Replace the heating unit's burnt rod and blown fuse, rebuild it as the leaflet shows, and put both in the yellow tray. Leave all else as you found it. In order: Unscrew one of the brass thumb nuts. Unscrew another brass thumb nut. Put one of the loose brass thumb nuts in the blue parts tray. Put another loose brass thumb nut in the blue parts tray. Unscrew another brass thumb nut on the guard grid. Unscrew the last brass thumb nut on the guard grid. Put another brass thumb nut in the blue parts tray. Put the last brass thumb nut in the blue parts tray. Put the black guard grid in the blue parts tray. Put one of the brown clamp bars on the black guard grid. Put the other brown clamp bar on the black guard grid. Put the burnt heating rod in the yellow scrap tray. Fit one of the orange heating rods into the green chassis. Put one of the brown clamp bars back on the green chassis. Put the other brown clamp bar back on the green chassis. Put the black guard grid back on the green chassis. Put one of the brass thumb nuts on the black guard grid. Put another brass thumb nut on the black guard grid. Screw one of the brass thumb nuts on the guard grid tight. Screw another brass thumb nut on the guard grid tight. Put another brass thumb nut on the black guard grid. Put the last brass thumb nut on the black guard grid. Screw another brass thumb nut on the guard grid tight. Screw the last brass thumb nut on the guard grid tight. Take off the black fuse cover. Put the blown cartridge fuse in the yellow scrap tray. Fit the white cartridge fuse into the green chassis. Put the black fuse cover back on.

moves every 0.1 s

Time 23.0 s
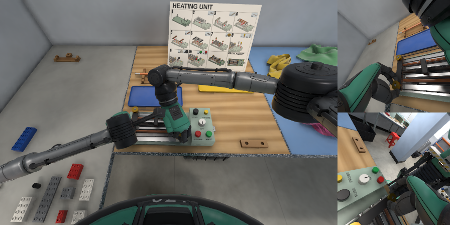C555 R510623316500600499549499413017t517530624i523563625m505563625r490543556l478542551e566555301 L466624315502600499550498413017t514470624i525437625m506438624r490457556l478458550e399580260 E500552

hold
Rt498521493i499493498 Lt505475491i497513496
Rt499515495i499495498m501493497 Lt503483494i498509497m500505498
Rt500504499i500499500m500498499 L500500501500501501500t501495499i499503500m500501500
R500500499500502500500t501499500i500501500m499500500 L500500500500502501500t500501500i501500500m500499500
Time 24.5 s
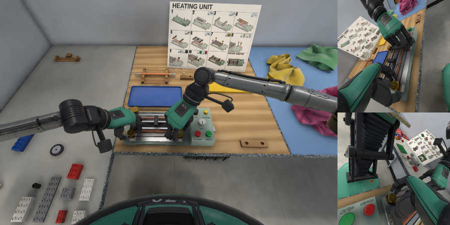C555 R511623315500600499420500440037t515521624i524572626m506573625r490540565l478539559e593558289 L466624315498600499421498439037t515480624i524427625m506428625r490460565l478461559e379552256 E500552

R500499500500539501500 L499499502500538499500e502486516
R500499500500540501500r500500501 L500500500499540499500r500500501
R500500500501541500500 L500499501500541499500
R500500499501542500500 L502499500499542499500
R500500499500544501500i500501500e515514473 L501499500499545499500
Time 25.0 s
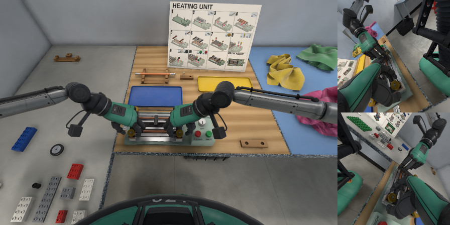C555 R512623314500600500401500512037t515521624i524572626m506573625r490540566l478540560e607557279 L466624315499600500401499510037t515479624i524427625m506428625r490460566l478461559e383550266 E500552

R499500499500546501500e508533466 L501499500499548500500
R500500499501550500500e499541466 L501499500500550500500
R501500500501553499500 L500500500500552500500
R501499502502554499500 L500500500499554501500e535503535
R500499502502555499500 L500500500499555501500
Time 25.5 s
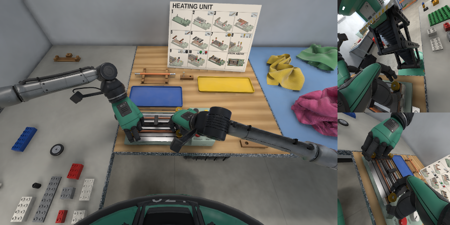C555 R511623313499600500444500583037t515521624i524573626m506573625r490540566l478540560e605575265 L466624315500600501443499582037t515479624i524427625m506428625r490460566l478461559e398554283 E500552

R500499502501556499500 L500499501500556501500
R500499501501556499500 L500500500500556501500e533497525
R500500500501556499500 L500499500500555502500
R499500500500553499500 L500499500500553502500e526486519
R499499499500535498500 L500499500500535501500
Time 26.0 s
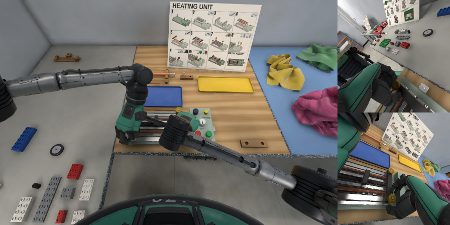C555 R510623314499600501548500588037t515521624i524573626m506573625r490540566l478540560e579593263 L467624315501600500547499588037t515479624i524427625m506428625r490460566l478461559e414551295 E500552

L500499500500513501500e507491506
hold
R500500499
R500500499500500500500t500502500i500497500m500499500 Lt500498500i500502500m500502500
Rt500508500i500494500m500493500 Lt500492500i500508500m500507500
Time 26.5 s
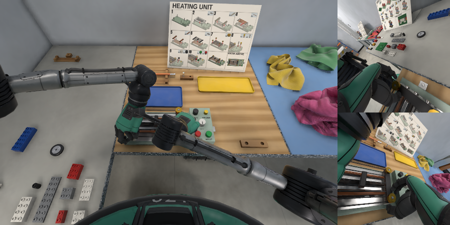C555 R510623314500600501553499585035t515522624i524571626m506572625r490540566l478540560e575594263 L467624315500600500552500586035t515478624i524428625m506429625r490460566l478461559e415549297 E500552

R500500500500499500500t500510500m500490500 L499500500501498500500t500497500i500503500m500502500
R500500500499497500500t500504500i500494500m500496500 Lt501489498i499505499m500504499r500500499l501500499
Ri500494500m500496500 L500499500500498500500t500498500i500503500m500503500r500499500l501500500
R500499500500498500500t501505498i499497499m500499499r500500499 L501499500500497500500t500500501i500504500r500500501
R500499500500495500500t502516495i499493497m500493497r500500497l501500498 L500499500500495500500t500503501i500503501m500503501r500500501
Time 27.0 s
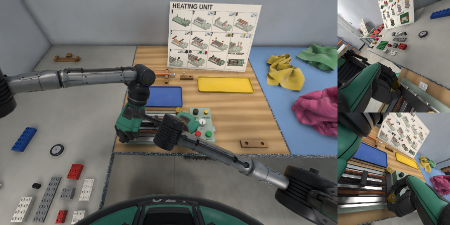C555 R510623314500600500549499587021t515528624i524564625m506564625r490540566l478540560e576594263 L466624315500600501547499588023t515473625i524435625m506435625r490460566l479461559e415549297 E500552

R500500500500477500500t503527491i498488495m500488495 L500500500500478500500t500495499i500502500m500502500
R500499501501457500500t503527490i498486495r500500497l501500497e546479502 L500500500500457500500t502482495i499508498m500507497r500500497l500500498
R500499501500447500500t503528489i498486495m499488495r500500497 L500500500500447500500t503471489i498513495m499512494
R500499500500445501500t502528489l500500498 L500500500500445500500t505471488i498514494m499512494r500500497l500500497e469503479
R500499500500444501500r500500497l500500498 L499500500500445499500t505470488i498515494m499512495r500500497
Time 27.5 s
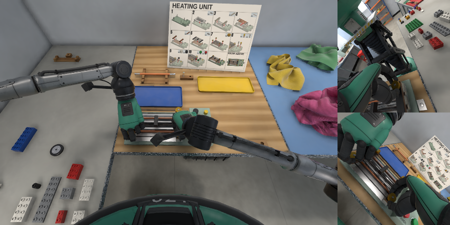C555 R510623313501600501467500595017t516531623i524563624m505562624r491540561l479540556e597583263 L466624316499600501466499594017t514469623i524437625m506438624r490460563l479461557e405552290 E500552

R500499500500444501500l500500498 L499499499500445499500t505471489r500500497l501499498
R500500500499446501500i497487496r500500497l500501498 L500499499500445499500t505472489r500500497l501499498e465495468
R499500500499447501500e515461523 L500500499500446499500t506473489i497515495r500500497l500499498
R499500500500449502500r499501498l500501498e507458531 L500499499500449499500t506475491i497514496m500510496l500500498
R500500500500452502500e498464532 L500499499500453499500t505477492i497513496m500509497r500499497l500500498
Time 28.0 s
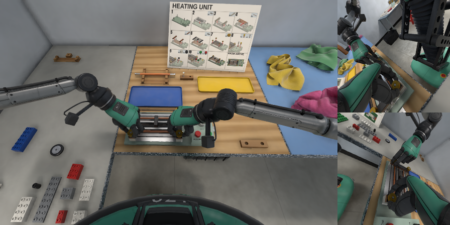C555 R511623314500600501405500533017t515531624i524563625m504562624r490540558l479541553e608562273 L466624316498600500405499531017t514469624i524437625m506438624r490460559l479459554e387549273 E500552

R500500501499456501500t501526490m501490496l500501498 L500500499501455500500t505478493i498513496l500500498
R500500500499459500500t501525490r500501499 L500500499501458500500t504480493i498512496m500507497l500499498
R499499500499461501500 L500500499501461500500t504482495i498510497m500507498r499499499
R499500500499461500500t501523491i498488496m501490496r500501499 L500500498500462500500t504484495i498509497m500506498l500499499e492502481
R499500500500461500500 L501500498500463499500m500505498r500499499e495512480
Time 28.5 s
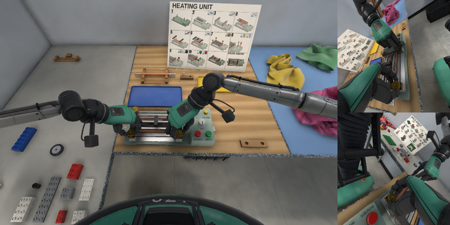C555 R511623315499600500413499451017t515531623i524563625m506562624r490542556l478542551e599559284 L466624315499600498414498449018t514470624i524437625m506438625r490458557l478458551e380547261 E500552

R499500500500462500500t500522492m500491496r500502499 L501501498501463500500t504485496r500499499e498519482
R500500499500458500500i498489496m500491496 L501501498501458500500t504484495e503527484
R500500499500452499500t500521492 L501501499501452500500t504480494i498512496m500508497r500499499e509535489
R500500499500448499500t500521493i498490497 L501500499501447500500t505478493i498513496m500509497
R500500499500446499500e457492520 L501500500501445501500t505476491m500509496
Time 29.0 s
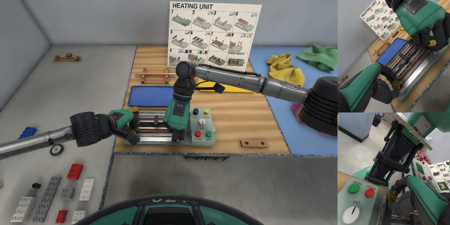C555 R511623316499600499482499402017t514530624i524563625m506562624r490543556l478542551e582558296 L466624315501600499483499401017t514470624i524437625m506438624r490457556l478458551e383561255 E500552

R500500499500445499500t501524492i498489497m500490496 L501500500501444501500i498514495
R500500500500444499500e462489513 L501500500500444501500t505477492i498513496
R500500500500456499500e473488510 L501500500500457501500t505478492i497512496m500507497
R500501499500479499500t501521492i498491496m500492496 L501500500500479501500
R500501499t501519494i498491497m500493497 Lt505480493i497511496
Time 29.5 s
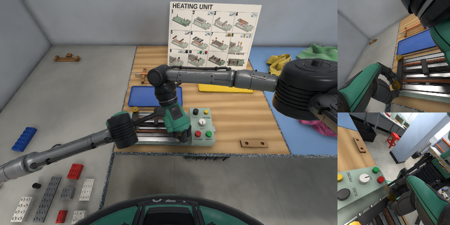C555 R510623316500600499550499413017t514530624i525563625m505562624r490543556l478542551e566553302 L466624315501600499551499414017t514470624i523437625m506439624r490457556l478458551e399580260 E500552

Rt501517494i498493497 Lt505480494m499506498
Rt501520493i498491497m501492497
Rt500510497i499495499m500496499 Lt502490497i499506498m500503499
R501500499501501499500t499500500i500499500m499500500 L501500500500501501500t499500500i500501500m501500500
R501500499501503499500t500499500i500501500m499501500 L501500501500503500500t500501500i500499500m501499500
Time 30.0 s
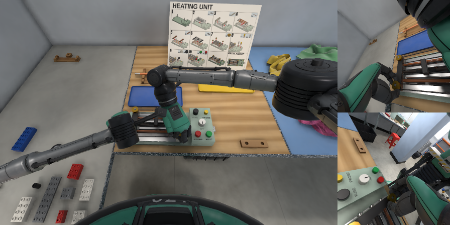C555 R510623316501600499549499413019t514529624i525563625m505563624r490543556l478542551e566553302 L466624315500600499550499413020t514472624i523436625m506438624r490457556l478458551e400580261 E500552

R501501500500504500500t500499500i500502500m500502500 L501500501500504500500t500501500i500499500m500498500
R500500500500516500500t500499500i500503500m501503500 L501500500500516500500t500501500i500498500m500498500
R500500500500536500500t500498500i500503500m500503500e520505494 L500500500500536500500t500502500i500497500m500497500
R501500500500550500500t501493500i500507500m500507500r500498504l500498502 L500500500500550500500t501507500i500493500m500491500r500501504l500501503
R501500500500555500500t501492500i499506500m501507500l501498503 L500500499500555499500t501507500i500493500r500501503
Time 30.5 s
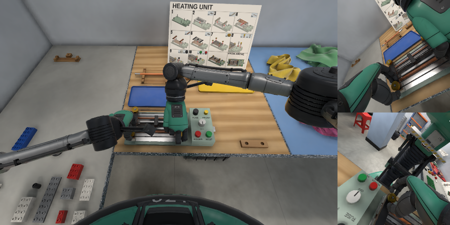C555 R511623316501600499493499400031t515523624i525569625m505569624r490542558l478541552e574556299 L466624315499600498494498400031t515477624i523430625m506431625r490458558l478459552e389570257 E500552

R501499500500554501500t501495500i499505500m501505501r500498507l501498505e543505483 L500500498500554499500t501504500m500494501r500502507l501502506
R500499500500550501500t500499500r500499506l501499505 L500499499500550499500i501498500r500501506l501502506e480462496
R500499500500547501500r500499505l500500505 L500499500500547499500r500501506
R500499500501544501500m500501500r500500503l500500503 L499499501500543499500
R500500499500541501500 L499499501500540498500l500500501
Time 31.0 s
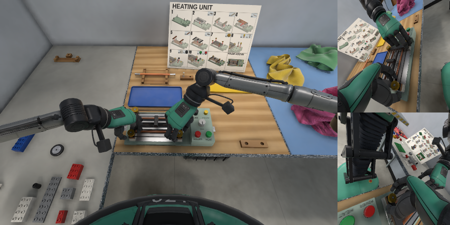C555 R511623315500600499418499443037t515521624i524573625m506573625r490540565l479539559e594557289 L466624315498600500419498442037t515479624i524427625m506427625r490460565l479461559e380553256 E500552

R500499500500540501500e528496481 L499499501499540499500
R500499500500541500500 L499499501499541499500
R500500500501542500500 L500499500499542499500
R500500499501543500500e519504478 L501498500500544499500
R499499499501545501500e513520472 L501499500500546499500
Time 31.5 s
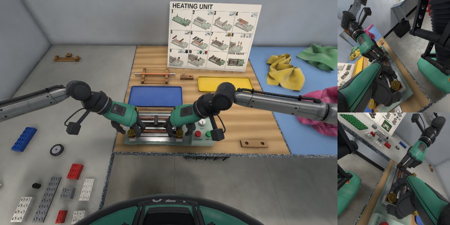C555 R512623314500600500402500518037t515521624i524573625m506573625r490540566l479539559e607556278 L466624315499600501401499517037t515479624i524427625m506427625r490460566l479461559e384554265 E500552

R499499499501546501500e505535467 L501499500499547500500
R500500500501549500500e497539469 L501500500499550500500
R500500501501553500500 L500500500499553500500
R500499502501555500500 L500499500499555501500e534500536
R500499501501556499500 L500499500500555501500e534494535
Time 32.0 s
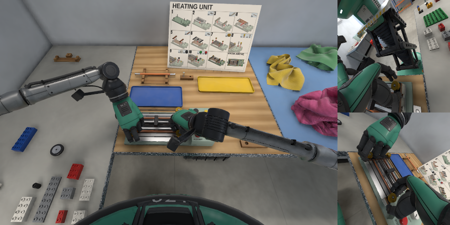C555 R511623314499600500459500591037t515521624i524573625m506573625r490540566l479539559e604575265 L466624316501600501458499591037t515479624i524427625m506427625r490460566l479461559e399558282 E500552

R500499501501556499500 L500499500500556501500
R500499500501556499500 L500499500500556501500
R500499499501556498500 L501499500500556501500e529485524
R499499498500549498500 L501499500500549502500e524473523
R499499499500528498500 L499499500500528502500
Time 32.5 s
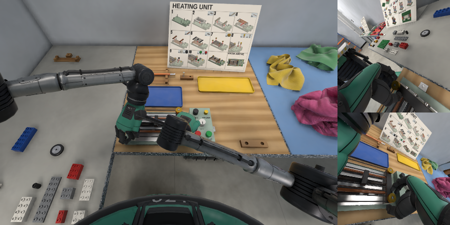C555 R510623314499600501550500586037t515521624i524573625m506573625r490540566l479539559e579593264 L467624316501600501549499587037t515479624i524427625m506427625r490460566l479461559e414551296 E500552

hold
R500500499500501499500
hold
Rt500504500i500497500m500496500 Lt500496500i500504500m500504500
R499500500500499500500t500509500i500492500m500491500 L500499500500499500500t500491500i500509500m500510500
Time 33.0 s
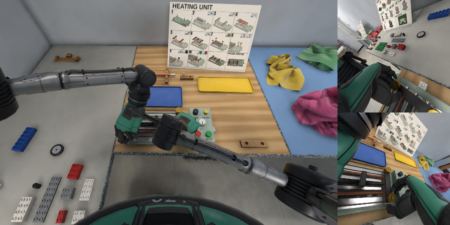C555 R510623314501600501553499585036t515521624i524572625m506573625r490540566l479539559e576594264 L466624315500600501551499586036t515479624i524428625m506428625r490460566l479461559e415550296 E500552

R500499500500498500500t500502500i500500501m500499500 L500499500500498500500t500495499i499502499m500503499
R500499500500497500500t501510498i499496499m500496498r500500499l500500499 L500499500500498500500t500501500i500501500m500501500
Rt500502500i500497500m500497500r499500500l500500501 L500500500500498500500t500497500i500504500m500504500
R500500500500498500500t500503500i500495500l500500501 L500500500500498500500t500497500i500503500m500504500
R500500501500491500500t500497501m500497501r500500501 L500500500500491500500t500496500i500505500m500505500e498498500
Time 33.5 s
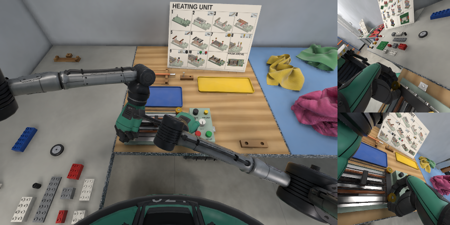C555 R510623314501600501550499587023t515528624i524566625m506565625r490540566l478539560e577593264 L466624316500600501548499588022t515473624i524435625m506435626r490460566l479461559e415550296 E500552

R500500501500471500500t500503499m500499499e532486503 L500500500500471500500t500496499i500502500m500502499
R501500501500453500500t501514496i499494498m500495497r500500498l501500498 L500499500500453500500t501484496i499507498m500507497r500500498l500500498
R501500500500446500500t502523493i499490497m500491496r500500497 L500499500500446500500t503474491i498512496m499512495r500500497l501500497
R501499500500444501500t502526491i498489496m500489496l501500497 L499500500500444500500t505471489i498514495m499514494e468503477
R501499500500444501500t502528489i498488496m500489496r500500497l501500497 L499500500500444499500t506471488i498515495m499514494r500500497l501499497
